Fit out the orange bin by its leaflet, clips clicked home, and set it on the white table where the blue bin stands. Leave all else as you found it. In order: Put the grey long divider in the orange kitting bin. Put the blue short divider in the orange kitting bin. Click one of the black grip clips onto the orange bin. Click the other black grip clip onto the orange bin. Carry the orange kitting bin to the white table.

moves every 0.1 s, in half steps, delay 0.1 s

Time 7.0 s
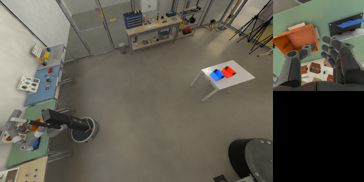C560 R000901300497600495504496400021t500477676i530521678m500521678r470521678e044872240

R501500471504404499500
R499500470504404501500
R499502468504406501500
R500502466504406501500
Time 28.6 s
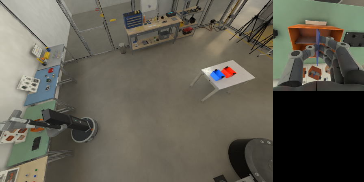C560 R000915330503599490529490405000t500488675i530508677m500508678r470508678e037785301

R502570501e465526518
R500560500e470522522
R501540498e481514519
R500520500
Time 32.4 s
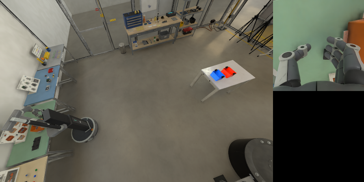C560 R000936387501600496505496400048t500463675i530534677m500534678r470535678e014811334

R487498490500502500500
R470498476500504500500
R459500464500506500500
R456502461500508500500
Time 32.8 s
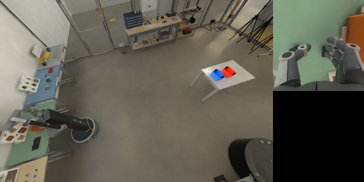C560 R000936383501600496502496400048t500463675i530534677m500534678r470535678e013813331

R464500468
R477498480499504502500
R490498491
R497500497
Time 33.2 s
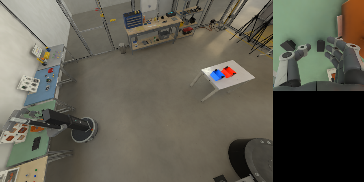C560 R000936378500600496499496400048t500463675i530534677m500534678r470535678e011815329

hold
hold
hold
R492498493500498500500
R485498487502496501500
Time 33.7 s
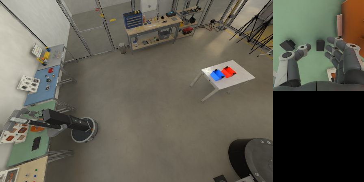C560 R000936378500600496499496400048t500463675i530534677m500534678r470535678e011815329

R485500487502496501500
R488500492500496500500
R493500496
hold
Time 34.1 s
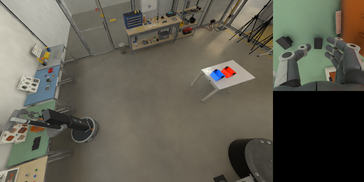C560 R000936375500600496502496400048t500463675i530534677m500534678r470535678e011817328

hold
hold
hold
R500520500t500504500i500496500m500495500r500495500e491516495
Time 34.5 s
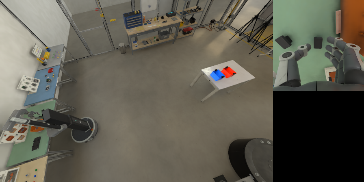C560 R000936375500600496502496400048t500463675i530534677m500534678r470535678e011817328

R501538498
R501542498r500495500
R500530500500502500500t500504500i500496500m500495500r500495500
R500516500t500504500m500495500r500495500
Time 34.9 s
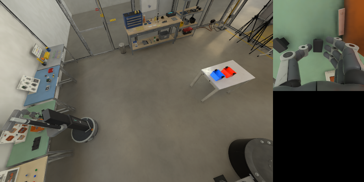C560 R000944375500600496501496400039t500467675i530530677m500529678r470529678e008822328

Rt500504500i500497500r500495500
Rt500504501i500497501m500495500r500495500
Rt500504501i500497501m500495500r500495500
Rt500499500i500496500m500501500r500495500
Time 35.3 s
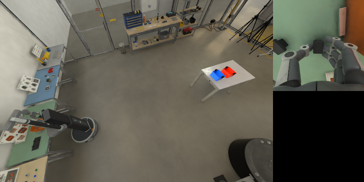C560 R000944375500600496501496400031t500470676i530527678m500525678r470524678e008822328

Ri500495500m500501500r500499500
Ri500495500
Ri500495500r500501500
Ri500495500
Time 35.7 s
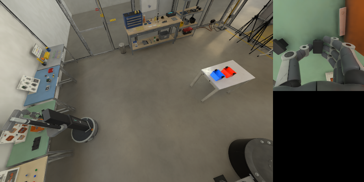C560 R000944375500600496501496400034t500469676i530522678m500526678r470523678e008822328

Rt500505499i500498499m500497499r500497499
Rt500514496i500495498m500493498r500492498
Rt500515496i500494498m500492498
Rt500516495i500492497m500493498r500492497
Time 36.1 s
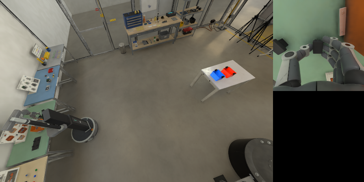C560 R000944375500600496501496400030t500471675i530521678m500524678r470521678e008822328

Rt500518494i500491497m500491497r500490497
Rt500519493i500490496m500490497
Rt500520493i500489496m500489497r500489496
hold
Rt500519493
hold
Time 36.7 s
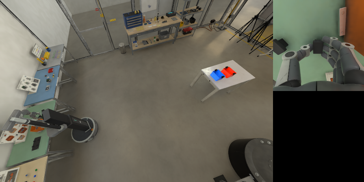C560 R000944375500600496501496400028t500472675i530520677m500523678r470521678e008822328

hold
R500480500
R500460500
R502436501
R503420499
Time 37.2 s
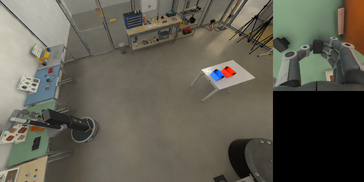C560 R000938375500600496501496400028t500472675i530520677m500523678r470521678e010817327

R504410495500498500500t500521492i500489496m500489496r500488496
R509410490501496498500t500524491i500487496m500487496r500487496e526452483
R522418477501492498500t500526489i500486495m500485495r500485495e529448473
R535434463499486497500t500527489i500485495
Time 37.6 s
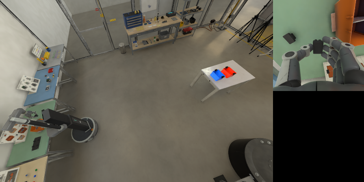C560 R000921374500600497503497400028t500472675i530520677m500523677r470521678e015808325

R548456448499480497500
R557476438501476498500r500485495
R558492436500476500500
R551500443499480497500
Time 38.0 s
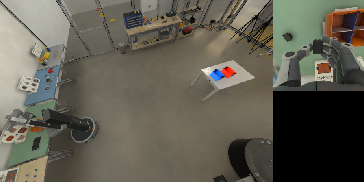C560 R000910361500600497519497402028t500472675i530520678m500523677r470521678e027791317

R537504461499486497500e522478477
R522504477501490498500
R510500488t500525490i500486495r500486495
Rt500520493i500489496m500489496r500489496
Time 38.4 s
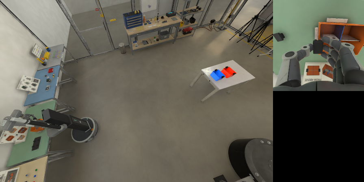C560 R000911354501600497529497404028t500472675i530520678m500523677r470520678e031788313

R500500500t500519494i500490497m500489497
hold
hold
hold
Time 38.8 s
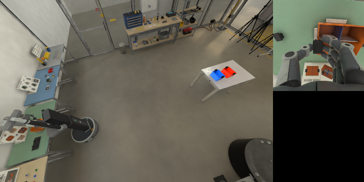C560 R000911354501600497529496404028t500472675i530520678m500523678r470520678e031788313

R501500498
R501504498498502499500
R501508496496502499500
R501510498496502499500
R500510500
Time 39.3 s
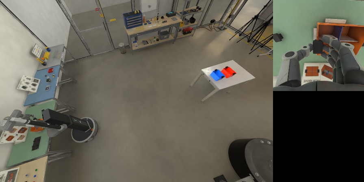C560 R000912353502600495528495404028t500472675i530520678m500523678r470520678e030788314

R502510501
R502510501
R500510500
R500512500
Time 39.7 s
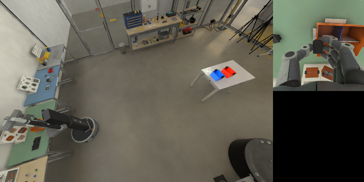C560 R000914353502600494527494404028t500472675i530520678m500523678r470520678e029789314

R500512500
R501510498
R501510498
R500510500
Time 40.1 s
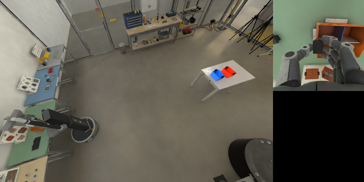C560 R000917353502600495527494404028t500472675i530520678m500523678r470520678e028791315

R500512500t500520493
R500516500t500523491i500488496m500487496r500488496
R501520498t500526489i500486495m500485495r500486495
R498500499t500527489i500485495r500485495
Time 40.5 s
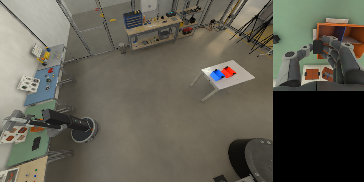C560 R000918353502600495527494404028t500472675i530520678m500523678r470520678e028791315

R500500500t500527489
R500502500
hold
hold
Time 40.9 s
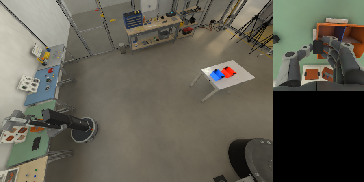C560 R000918353502600494528494404028t500472675i530519678m500523678r470520678e028791315

hold
hold
R503494499
R503490499
R500490500t500525490i500486495m500486496r500486495
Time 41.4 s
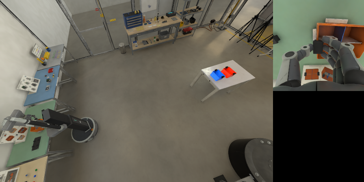C560 R000917353502600494527494404028t500472675i530520678m500523678r470520678e028791315

Rt500526490
Rt500527489i500485494m500485495r500485494
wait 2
R500502500t500514496i500492498m500492498r500492498
R500506500t500499500i500499500m500499500r500499500
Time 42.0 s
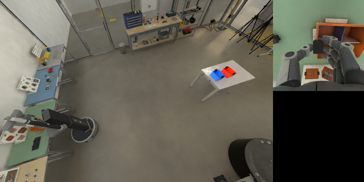C560 R000917353502600495527494404028t500472675i530520678m500523678r470521678e028790315

R500506500t500499500i500502500m500502500r500502500
R500498500t500498500i500503500m500503500r500503500
R500480500t500497500i500504500m500504500r500504500
R500460500t500492500i500512500m500509500r500512500
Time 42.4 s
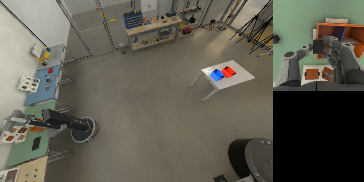C560 R000917353502600494527494404033t500469675i530522678m500525678r470523678e028791315

R497454510500498500500t500491500i500512500
R493460521500496500500t500495500
R484482545500494500500t500499500m500503500e494504534
R475504566500490500500e483518562
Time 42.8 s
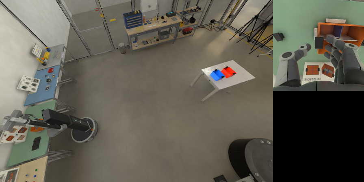C560 R000908355502600495529494404048t500462676i530533678m500533678r470533678e031787316

R468518582500488500500e478528583
R464520589499486502500e479534594
R464520594501484503500e482540597
R464520594501484503500e487548596
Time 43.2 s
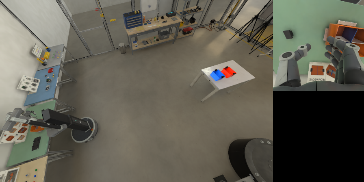C560 R000911375503600495539494408049t500463676i530535678m500535678r470534678e026796339

R464526594501486503500e489556595
R466534590501488503500e490566593
R468548582501490503500e486574579
R471562573501492503500
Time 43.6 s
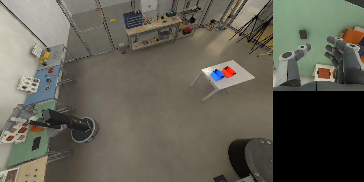C560 R000917393503600496548495412049t500463676i530535678m500535678r470535678e023807354

R476570555501494503500
R484572539
R490556524
R495536511
